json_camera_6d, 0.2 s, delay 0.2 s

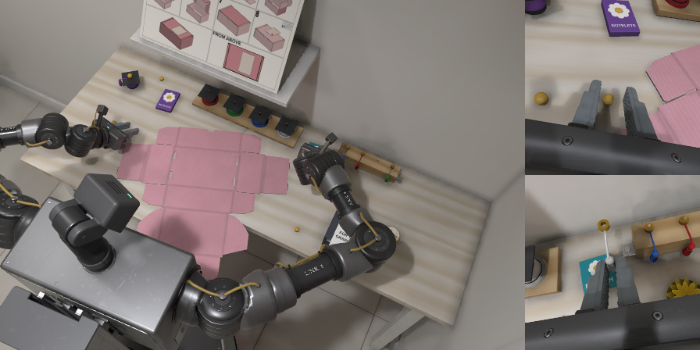R 193 -76 1514, 32 -28 90, 90 40 -19, 11. L -428 -151 1586, 48 -25 84, 79 55 -28, 28. Camera 2138, 3 -49 -87
{"right": {"position": [0.193, -0.076, 1.514], "rotation": [0.306, -0.873, -0.379, 0.897, 0.398, -0.193], "gripper": 0.011}, "left": {"position": [-0.428, -0.151, 1.586], "rotation": [0.388, -0.798, -0.461, 0.789, 0.547, -0.282], "gripper": 0.028}}

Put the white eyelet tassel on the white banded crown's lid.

{"right": {"position": [0.124, -0.101, 1.527], "rotation": [0.301, -0.876, -0.378, 0.901, 0.391, -0.189], "gripper": 0.000}, "left": {"position": [-0.428, -0.152, 1.586], "rotation": [0.389, -0.798, -0.461, 0.788, 0.548, -0.282], "gripper": 0.028}}
